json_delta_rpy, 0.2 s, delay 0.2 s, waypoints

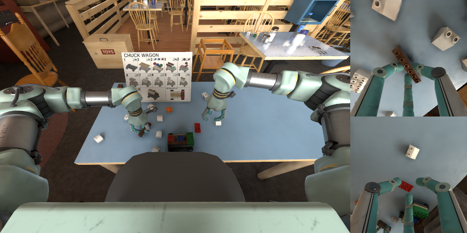R 476 -187 814, 0 0 -100, -100 5 0, 37, tips 0 -27 147, 23 13 146, -23 14 146. L 444 177 741, 0 0 -100, -50 -87 0, 21, tips 0 18 148, 16 -10 148, -15 -10 148. Base. Head 0 52. Camera 101 0 1292, 62 0 -79, 0 -100 0

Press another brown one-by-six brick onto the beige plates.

{"right": {"position": {"x": 0.0, "y": -0.8, "z": 0.2}, "rotation": {"roll": -0.1, "pitch": -0.2, "yaw": -0.1}, "thumb": {"thumb_x": 0.0, "thumb_y": 0.1, "thumb_z": 0.0}, "index": {"index_x": -0.3, "index_y": 0.7, "index_z": 0.1}, "middle": {"middle_x": 0.0, "middle_y": 0.3, "middle_z": -0.4}}, "left": {"position": {"x": 0.1, "y": 0.3, "z": -0.5}, "grip": 0.00, "thumb": {"thumb_x": 0.0, "thumb_y": -9.1, "thumb_z": -4.2}, "index": {"index_x": -6.6, "index_y": 5.3, "index_z": -3.9}, "middle": {"middle_x": 8.9, "middle_y": 6.1, "middle_z": -4.6}}, "base": {"forward": 0.1, "left": 0.0, "turn_left": 0.0}, "head": {"pan": 0.1, "tilt": 0.0}}
